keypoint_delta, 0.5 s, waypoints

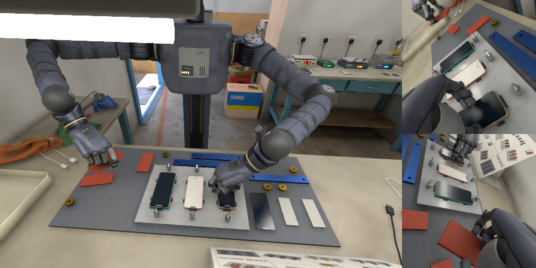R -287 433 420, 0 100 0, 83 0 -56, 26, tips 16 19 107, 16 75 107, 7 45 63, -10 43 56, -22 42 51. L 89 484 369, 2 100 0, 100 -2 -5, 32, tips 15 -23 124, 24 -69 125, 7 -72 125, -10 -43 56, -22 -42 51. Base. Camera 533, 1 60 80, 100 -2 0

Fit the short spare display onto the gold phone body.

R500500500513500491487500509t500506499i500494499m500500501r500500500l501500500 L498503499487501501516501500t501492499i500503499m500505499r500501500l500500500 B500500500
